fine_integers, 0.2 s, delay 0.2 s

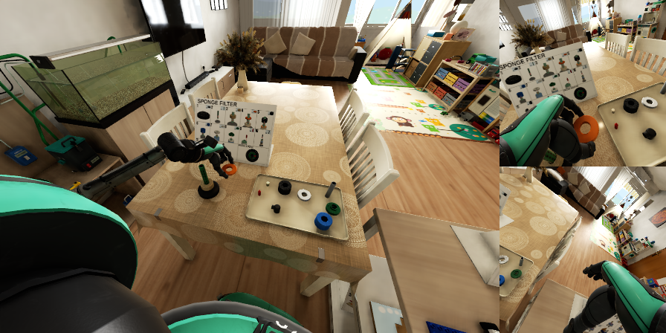R 444 -352 476, 0 0 -100, 100 0 0, 96, tips 15 -12 123, 21 106 124, 4 106 125, -13 107 122, -28 104 102. L 454 276 184, 9 -41 -91, -99 -16 -3, 32, tips 15 -15 124, 15 -79 125, 6 -45 63, -10 -42 56, -22 -41 51. Base. Head 23 42. Camera 102 33 614, 64 29 -71, 39 -92 -2
44423,-35163,47565,22185,22217,18,9600,1495,-1195,12309,2111,10564,12424,395,10618,12530,-1254,10668,12163,-2815,10436,10223,45447,27570,18438,21619,-18467,4957,3249,1488,-1456,12400,1485,-7906,12523,601,-4503,6263,-966,-4218,5589,-2179,-4139,5069,0,0,0,4007,7332

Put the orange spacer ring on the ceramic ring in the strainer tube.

44450,-35189,47551,22181,22210,6,9600,1493,-1193,12310,2112,10562,12425,393,10616,12531,-1256,10666,12164,-2816,10434,10224,45111,36904,19185,22933,-17071,5109,1698,1388,-2356,12300,1535,-7064,12460,600,-4506,6256,-1066,-4318,5588,-2145,-4141,5064,1,1,0,3996,7328
